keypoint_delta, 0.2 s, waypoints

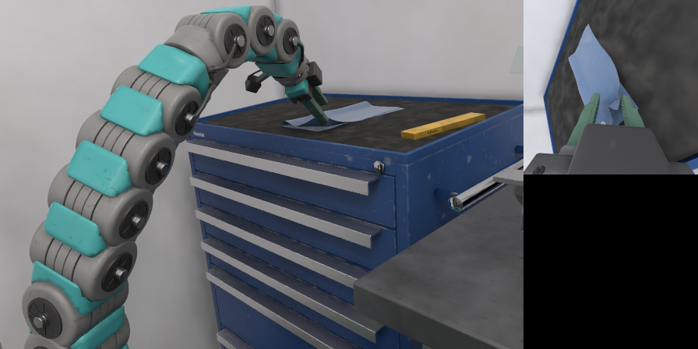R 108 166 942, 42 65 64, -11 73 -67, 33. Camera 1170, -3 30 95, 99 11 0

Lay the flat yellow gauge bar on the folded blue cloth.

R494495504503499501516500487
